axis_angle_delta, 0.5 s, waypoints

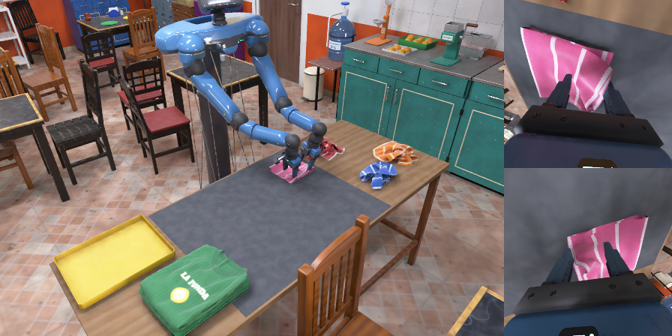R 612 -31 856, -23 17 -96, -97 -1 23, 58. L 612 80 853, -23 -17 -96, 97 1 -23, 58. Base. Camera 1770 -1191 1981, -65 51 -56, 64 77 -3

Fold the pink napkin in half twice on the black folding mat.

right position: 1.8 0.0 1.6; rotation: 0.06 -1.00 0.02 3.0
left position: 1.8 0.0 1.5; rotation: 0.04 -1.00 -0.01 3.2
base: 0.0 0.0 0.0
